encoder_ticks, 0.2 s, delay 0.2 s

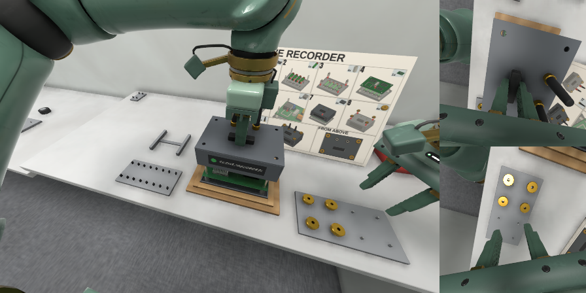R joints 148 54 -110 127 -98 106 -85, 430 -218 943, 0 0 -100, 87 50 0, 38. L joints 137 20 -93 101 154 -112 26, 474 41 982, -1 0 -100, 100 0 -1, 15. Torso joints 151. Base. Camera 237 22 1184, 68 19 -70, 27 -96 0
3734,2659,802,3491,938,3253,1081,38,3608,2273,984,3193,3803,779,2349,15,151,0,0,2048

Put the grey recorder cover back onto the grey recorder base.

3734,2659,802,3491,938,3253,1081,38,3600,2276,981,3206,3784,790,2357,0,151,0,0,2048
